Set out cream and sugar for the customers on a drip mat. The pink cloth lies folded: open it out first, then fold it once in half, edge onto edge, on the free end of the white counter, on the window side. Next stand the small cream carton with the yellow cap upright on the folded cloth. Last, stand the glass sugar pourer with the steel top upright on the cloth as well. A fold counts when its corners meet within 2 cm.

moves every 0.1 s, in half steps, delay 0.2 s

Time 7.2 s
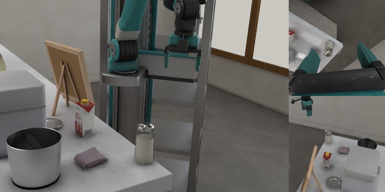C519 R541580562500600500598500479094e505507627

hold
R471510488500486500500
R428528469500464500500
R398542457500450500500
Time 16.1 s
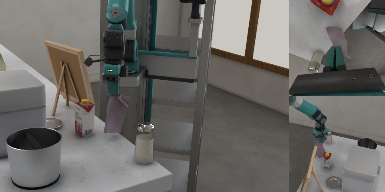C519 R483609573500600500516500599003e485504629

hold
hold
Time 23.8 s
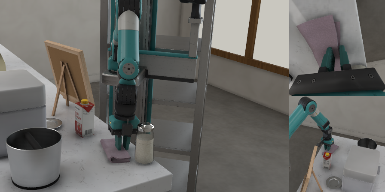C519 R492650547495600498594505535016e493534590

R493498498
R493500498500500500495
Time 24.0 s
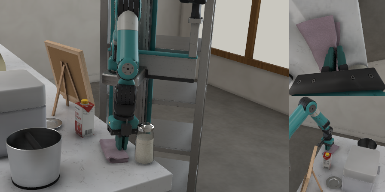C519 R492650546495600498594505535008e493534590

R493500498
hold
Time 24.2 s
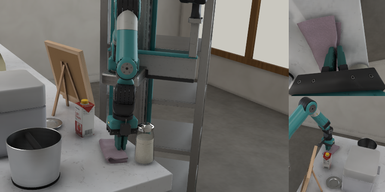C519 R491650546495600498594505535004e492534590

hold
hold
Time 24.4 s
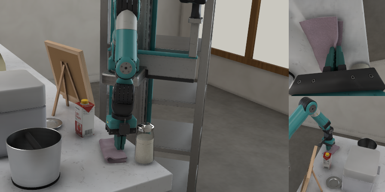C519 R490649546495600498594505535003e492534590

R489478497501500498500
R475454493502502493500
R461450488503504489500
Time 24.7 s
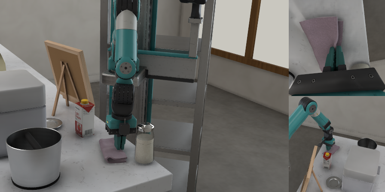C519 R490649546495600498594505535003e491534590

R454462484505504488500
R445474483506506486500
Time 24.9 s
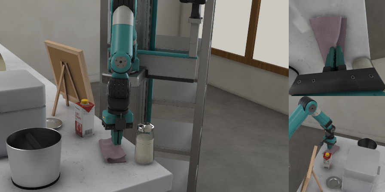C519 R487643545498600499594502534003e489531592

R441484482506506484500
R438498481505506482500
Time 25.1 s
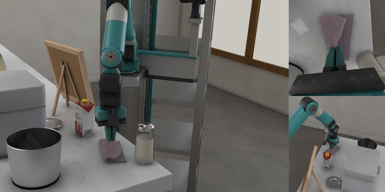C519 R482639543503600501595497532003e484530593

R441510482505506482500
R445524483504506484500
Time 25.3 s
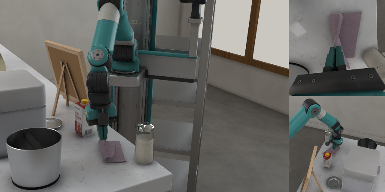C519 R475638541509600503595490530003e478531593

R449534483504506486500
R459546487503504489500
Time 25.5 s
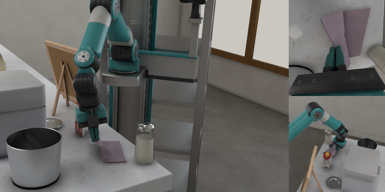C519 R469640539516599505595484528003e472534591

R468552491502504493510
R477534494499502502506
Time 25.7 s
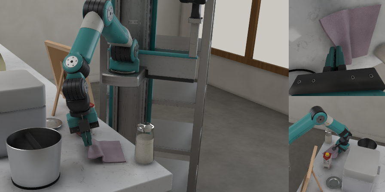C519 R463644537521598506594479525003e466539589

R484512494496500514508
R486500496495500518500
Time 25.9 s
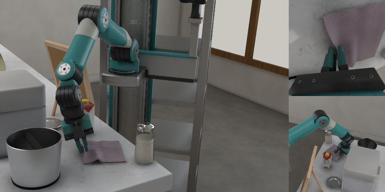C519 R460649536522597506594477524013e463545587

R486500496495500520511
R486498496495500520500
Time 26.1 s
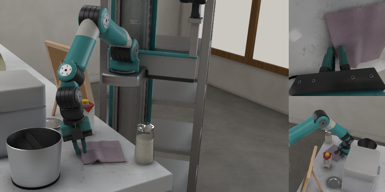C519 R459650536516599504595483525017e463545587

R486496496495500518500
R480490495495500518500
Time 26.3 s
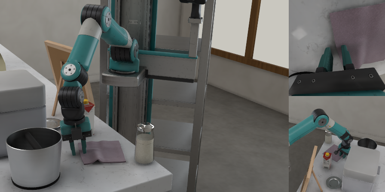C519 R457650536509600503596490525025e465544587

R478484496495500518500
R487488498
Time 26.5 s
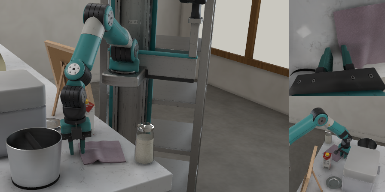C519 R455649535503600501597497525025e467543587

R496494499
hold
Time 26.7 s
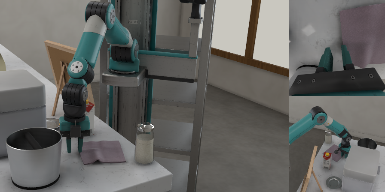C519 R453648535497600499597503525025e468542587

hold
R506468505
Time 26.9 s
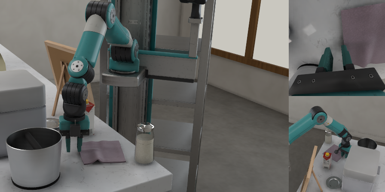C519 R453647535497600499597503525025e469541587

R514434511500500500503
R528426525
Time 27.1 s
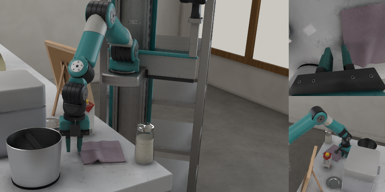C519 R453647535497600499597503525025e469541587

R540436538501500498504
R549440546
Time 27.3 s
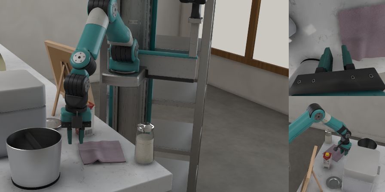C519 R455638536497600499597503525028e470536590

R551442546
R553442547501500498500
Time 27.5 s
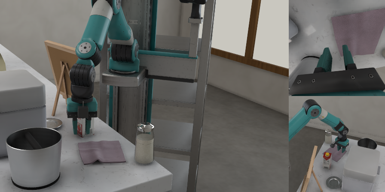C519 R460632541498600499597503525030e473529595

R551442548
R551442548501500498500
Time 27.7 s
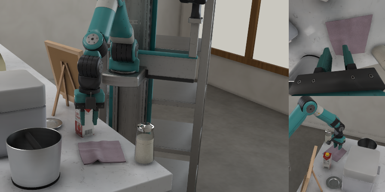C519 R465625546498600499597502525030e476523600

R548446544501500498503
R529468527
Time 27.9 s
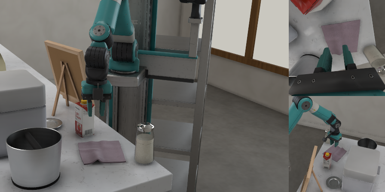C519 R471619551499600499597502525030e479517606

R511488509
hold
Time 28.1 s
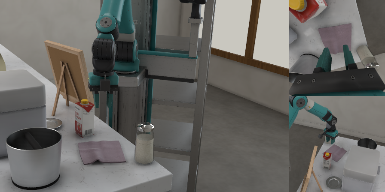C519 R476614555499600499597501525033e482512613

hold
hold
